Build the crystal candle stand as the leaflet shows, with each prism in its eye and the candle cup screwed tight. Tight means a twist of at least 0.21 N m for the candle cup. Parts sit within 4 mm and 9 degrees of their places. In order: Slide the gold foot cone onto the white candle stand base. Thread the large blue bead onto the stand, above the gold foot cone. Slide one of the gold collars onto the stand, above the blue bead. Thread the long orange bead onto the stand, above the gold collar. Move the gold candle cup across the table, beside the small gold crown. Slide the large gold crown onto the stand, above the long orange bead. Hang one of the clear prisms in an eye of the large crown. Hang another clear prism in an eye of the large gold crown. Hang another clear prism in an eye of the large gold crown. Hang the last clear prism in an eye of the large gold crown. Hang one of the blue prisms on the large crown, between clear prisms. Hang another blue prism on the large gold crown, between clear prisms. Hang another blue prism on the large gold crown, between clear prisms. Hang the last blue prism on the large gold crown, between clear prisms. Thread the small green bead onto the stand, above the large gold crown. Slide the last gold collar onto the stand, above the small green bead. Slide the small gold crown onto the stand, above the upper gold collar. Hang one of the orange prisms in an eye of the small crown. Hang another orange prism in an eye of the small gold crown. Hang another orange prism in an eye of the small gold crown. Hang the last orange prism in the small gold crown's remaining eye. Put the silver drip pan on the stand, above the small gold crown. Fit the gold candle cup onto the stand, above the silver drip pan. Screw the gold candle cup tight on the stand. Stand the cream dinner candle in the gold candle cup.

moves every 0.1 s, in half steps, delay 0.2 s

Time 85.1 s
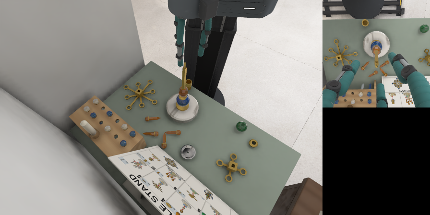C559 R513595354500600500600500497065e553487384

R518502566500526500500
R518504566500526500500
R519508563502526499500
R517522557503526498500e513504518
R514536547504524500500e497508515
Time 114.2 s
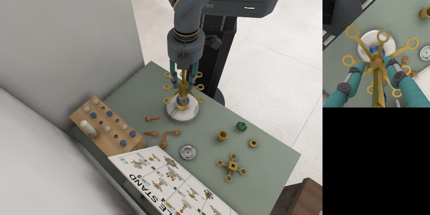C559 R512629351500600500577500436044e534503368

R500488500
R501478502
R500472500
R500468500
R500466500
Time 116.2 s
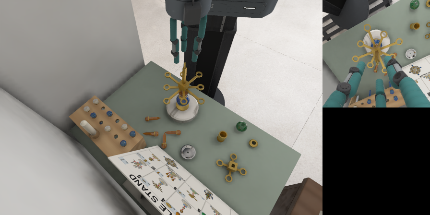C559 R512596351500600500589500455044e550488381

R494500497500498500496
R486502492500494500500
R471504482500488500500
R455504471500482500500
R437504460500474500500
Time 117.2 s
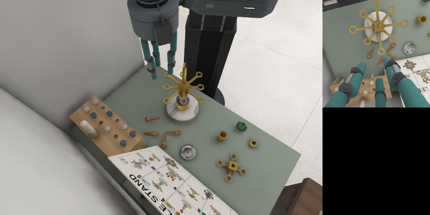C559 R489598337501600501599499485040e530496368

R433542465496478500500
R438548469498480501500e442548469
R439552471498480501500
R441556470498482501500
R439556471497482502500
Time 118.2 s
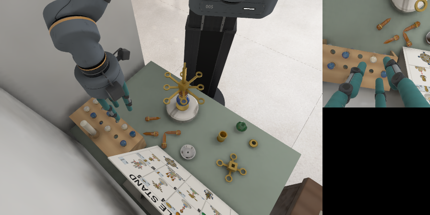C559 R458625321501600501598498521040e498521351

R496546498497498502500
R500544500
R501538502
R502530499
R502520499
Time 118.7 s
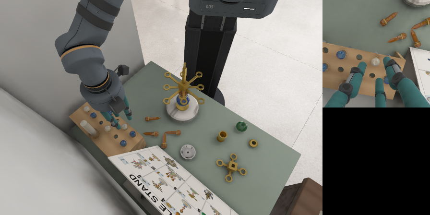C559 R457637320501600500597499523040e494529349

R500508500
hold
hold
hold
R500506500
R500510500
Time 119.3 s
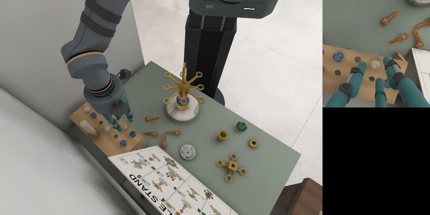C559 R457640320500600500597500522040e494530349

R499514498
R497514499
R497516499
R497516499
R499514498
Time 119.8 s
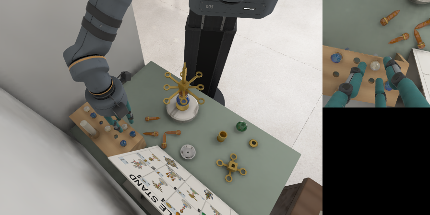C559 R456643320500600500597500522040e493533348

R499514498
R500514500
R500514500
R499514498
R499512498
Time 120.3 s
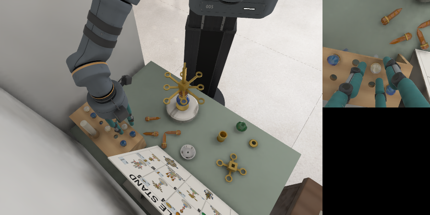C559 R456647320500600500597500522040e492535347

hold
R500502500
R500500500501500502477
hold
R500500500500500500500
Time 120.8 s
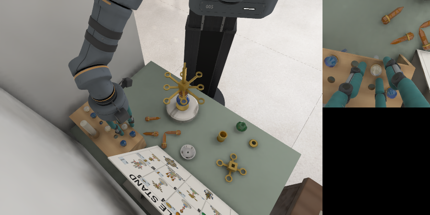C559 R456649320500600500597500522040e492537347

hold
hold
hold
hold
R500500500500500500495
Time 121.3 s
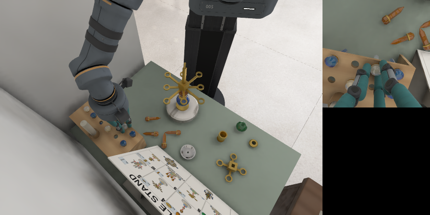C559 R456649320500600500597500522021e492537347

hold
hold
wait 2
R500490500
R500480500
R502472499
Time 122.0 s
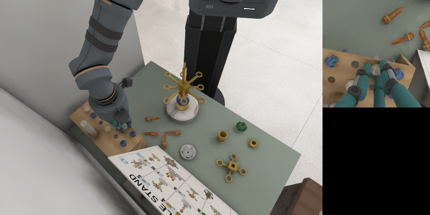C559 R456649320500600500597500522021e492536347

R502468499
R500466500e509484504
R501466502
R498466501
R500466500
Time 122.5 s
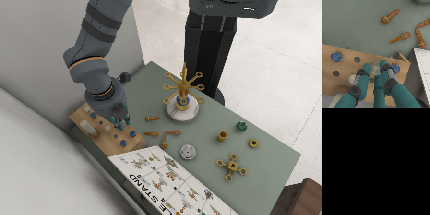C559 R456640320500600500597500522021e494531349

R500466500
R500466500
R500466500
R500468500
R500466500
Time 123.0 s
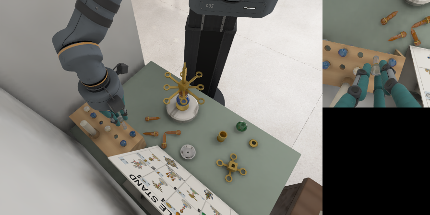C559 R456631320500600500597500522021e496525350

R503462501
R511452498
R520440498
R526430496
R530426496
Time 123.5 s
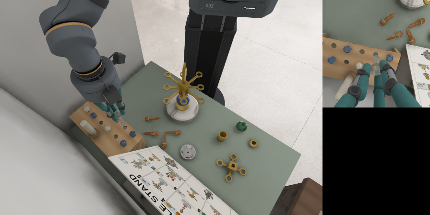C559 R457620320500600500597500522021e500517352

R537428499
R546436503
R558454512502498499500
R569472522502496499500
R574486526502496499500
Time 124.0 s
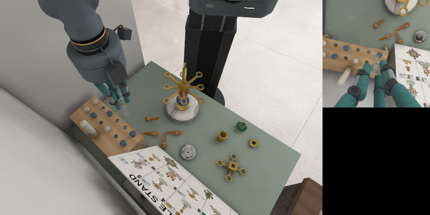C559 R467602320499600500597501523021e511505356

R575494528502496499500
R576500530502496499500e563480524
R577502529502496499500
R580500529502496499500
R577498529502496499500
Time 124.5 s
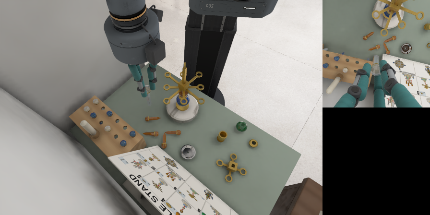C559 R487599327500600499596501526021e528498363

R576500530502496499500
R572502527502496499500
R557510522502496499500
R538520513
R517526506
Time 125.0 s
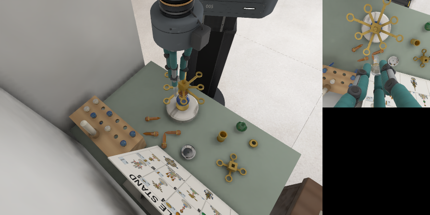C559 R507599334499600499595501530021e543493370

R504524502
R500520500
R500518500
hold
hold
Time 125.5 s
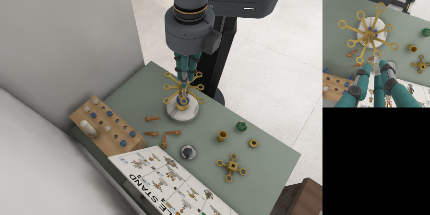C559 R511606336500600500595500531020e542494368

R500500500
hold
hold
R502504499
R502508499
R502512499
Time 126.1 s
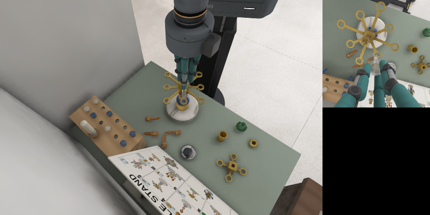C559 R511607336500600500595500531020e542494368

R502514499
R500514500
R500512500
R500512500
R500512500
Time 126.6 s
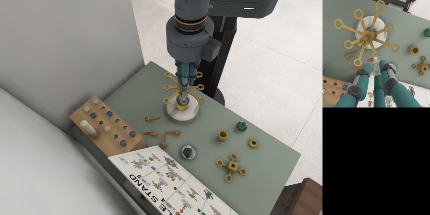C559 R511610335500600500595500531020e541496366

R500512500
R500512500
R498512501
R500512500
R501514502
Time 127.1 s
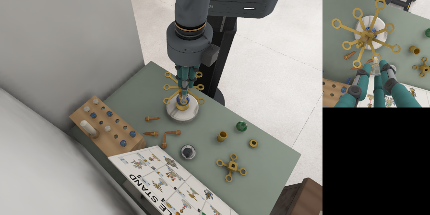C559 R511614335500600500595500531020e539497365

R501516502
R501518502
R501520502
R500520500502500499500
R500520500
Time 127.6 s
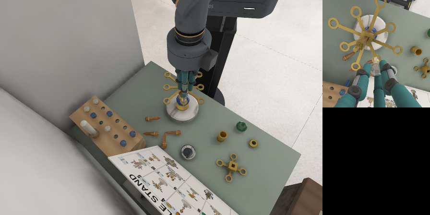C559 R511618336500600500595501531020e538499363

R500520500
R500518500
R500518500
R500520500
R500520500
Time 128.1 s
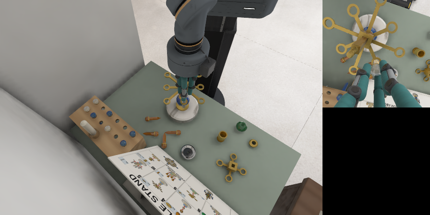C559 R511624335500600500595500531020e535502360

R500518500
R502516499
R503514501
R503510501
R505508501
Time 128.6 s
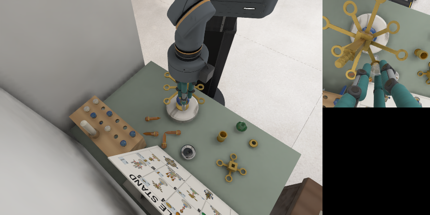C559 R512629335500600500595500531020e533505358

R505506501
R505506501
R504504500
hold
hold
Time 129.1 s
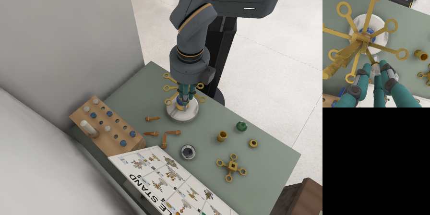C559 R513630336500600500595500531020e533506357

hold
R500500500500500500519
hold
hold
hold
hold
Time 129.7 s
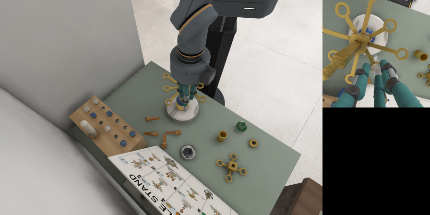C559 R513630335500600500595500531031e533506357

hold
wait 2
R500488500
R500476500
R500466500
R496460498
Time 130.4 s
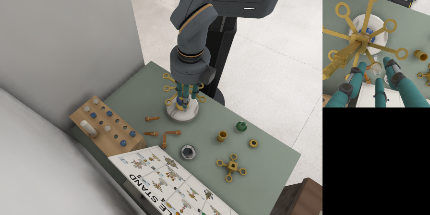C559 R513629335500600500595500531040e534504358

R485454490500498500500
R472454480
R450468462499496498500
R430484448501494497500
R418496448502494499500
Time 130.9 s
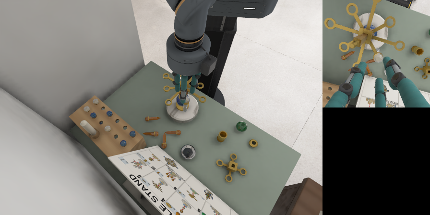C559 R509617332500600500595500532040e534500361

R415500455500496500500e446534471
R413502467498496501500
R413504479
R411510487498498501500
R413512493
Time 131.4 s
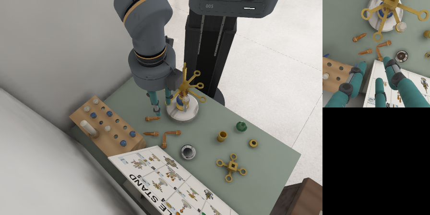C559 R487616321500600501593499536040e518508353

R415512497498498501500
R415512497
R412514496498498501500
R410514497
R413516498498498501500
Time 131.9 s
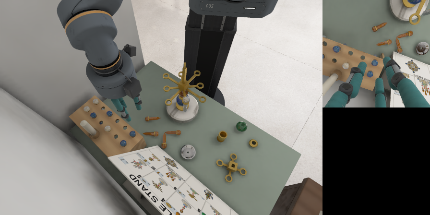C559 R463619319501600501593499537040e500517351

R417518498
R434528499
R452540498
R475546496
R490544499
